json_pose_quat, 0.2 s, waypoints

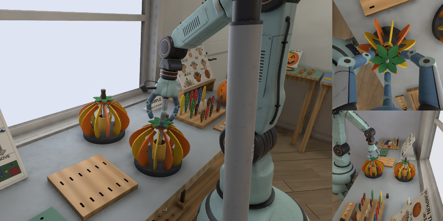R 288 -21 191, 2 11 -99, 62 -78 -8, 66, tips 0 -41 147, 36 21 147, -36 20 147. Base. Camera -176 614 564, 53 -75 -40, -80 -60 8
{"arm": {"position": [0.288, -0.021, 0.191], "rotation": [0.051, -0.943, -0.328, -0.028], "gripper": 0.066, "thumb": [0.000, -0.041, 0.147], "index": [0.036, 0.021, 0.147], "middle": [-0.036, 0.020, 0.147]}, "base": [0.000, 0.000, 0.000]}

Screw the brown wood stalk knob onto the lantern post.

{"arm": {"position": [0.291, -0.028, 0.205], "rotation": [0.050, -0.943, -0.328, -0.029], "gripper": 0.044, "thumb": [0.000, -0.029, 0.147], "index": [0.025, 0.015, 0.147], "middle": [-0.025, 0.014, 0.147]}}
